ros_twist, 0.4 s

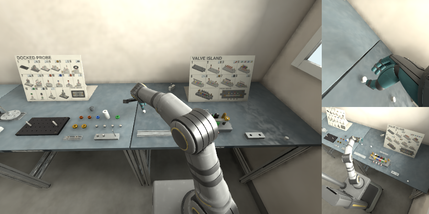R 545 248 54, 0 0 -100, 100 -1 0, 27, tips 13 20 104, 18 59 105, 4 59 105. Base. Camera 22 157 550, 72 -2 -69, -3 -100 0

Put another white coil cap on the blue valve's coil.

twist: {linear: {x: -0.001, y: 0.000, z: -0.078}, angular: {x: 0.00, y: 0.00, z: 0.00}}
gripper: {position: 0.027}
thumb: {thumb_x: 0.000, thumb_y: 0.000, thumb_z: 0.000}
index: {index_x: 0.000, index_y: 0.000, index_z: 0.000}
middle: {middle_x: 0.000, middle_y: 0.000, middle_z: 0.000}
cmd_vel: {linear: {x: 0.000, y: 0.000}, angular: {z: 0.000}}
